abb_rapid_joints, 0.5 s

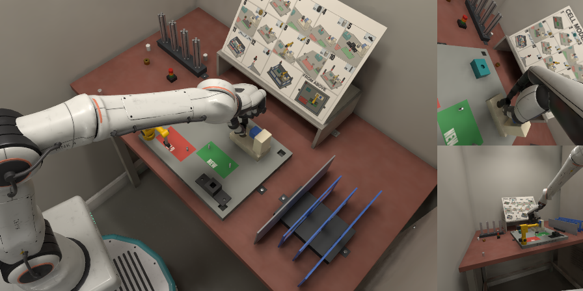R joints -1 12 104 21 35 -76, 689 66 95, 18 -18 -97, 74 67 1, 6, tips 21 48 176, 22 87 177, 10 64 89, -14 60 80, -31 59 72. Torso joints 425. Base. Camera 305 -415 956, 28 45 -85, 85 -52 0
MoveAbsJ [-0.9,11.6,103.8,20.5,34.9,-76.3], vmax, fine, tool0;
g_MoveTo 5.7;
Set_thumb [20.8,48.4,175.6];
Set_index [22.0,86.7,177.4];
Set_middle [9.5,64.2,88.7];
Set_ring [-14.2,60.4,79.7];
Set_little [-31.4,59.4,72.0];
Set_torso [424.7];
Set_base [0.0,0.0,0.0];

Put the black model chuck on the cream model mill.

MoveAbsJ [-0.8,11.8,104.0,21.2,34.6,-77.3], vmax, fine, tool0;
g_MoveTo 0.0;
Set_thumb [22.2,61.5,171.5];
Set_index [24.1,73.0,173.3];
Set_middle [9.5,64.2,88.6];
Set_ring [-14.8,60.1,80.4];
Set_little [-30.2,59.2,72.8];
Set_base [-0.1,0.2,0.0];
